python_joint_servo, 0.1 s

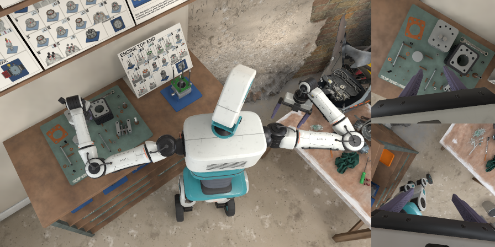R joints 73 108 -56 134 -63 105 -119, 196 -388 179, -18 10 -98, -50 -87 0, 128. L joints 117 107 -97 94 -101 103 52, 288 651 154, 11 10 -99, 91 -41 6, 68. Torso joints 400. Base. Camera -411 228 1465, 44 -6 -89, -10 -99 2
right.servo_j([1.278, 1.893, -0.976, 2.347, -1.099, 1.832, -2.077])
right.gripper.move(0.128)
left.servo_j([2.048, 1.862, -1.692, 1.649, -1.756, 1.790, 0.912])
left.gripper.move(0.068)
torso.move(0.400)
base.move(0.000, 0.000, 0.000)

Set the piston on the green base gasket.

left.servo_j([2.000, 1.819, -1.703, 1.423, -1.746, 1.777, 0.793])
